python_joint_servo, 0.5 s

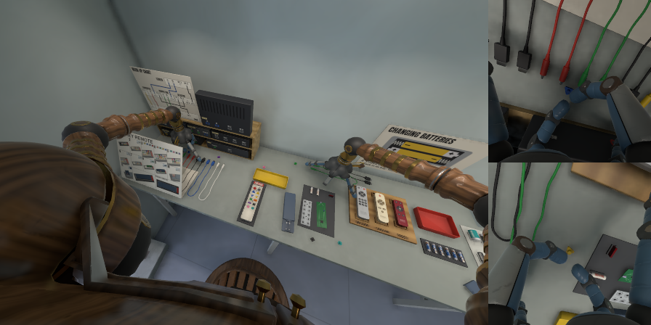R joints 41 79 -110 82 81 -69 -109, 740 -256 40, 0 1 -100, -90 44 0, 17, tips 0 -19 163, 144 0 159, 0 18 163, -146 0 158. L joints 67 79 -110 69 87 -67 -21, 677 640 33, 0 0 -100, -91 42 0, 7, tips 0 13 163, 146 0 157, 0 -14 163, -146 0 158. Torso joints 401. Base. Head 20 52. Camera 109 28 838, 58 21 -79, 34 -94 0
right.servo_j([0.721, 1.377, -1.917, 1.438, 1.416, -1.198, -1.903])
right.gripper.move(0.017)
right.move_thumb(0.000, -0.019, 0.163)
right.move_index(0.144, 0.000, 0.159)
right.move_middle(0.000, 0.018, 0.163)
right.move_ring(-0.146, 0.000, 0.158)
left.servo_j([1.164, 1.383, -1.924, 1.196, 1.515, -1.169, -0.359])
left.gripper.move(0.007)
left.move_thumb(0.000, 0.013, 0.163)
left.move_index(0.146, 0.000, 0.157)
left.move_middle(0.000, -0.014, 0.163)
left.move_ring(-0.146, 0.000, 0.158)
torso.move(0.401)
base.move(0.000, 0.000, 0.000)
head.move(0.349, 0.900)

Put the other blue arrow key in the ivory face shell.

right.move_index(0.146, 0.000, 0.158)
left.servo_j([1.152, 1.356, -1.927, 1.170, 1.499, -1.154, -0.363])
left.move_index(0.145, 0.000, 0.157)
head.move(0.347, 0.900)
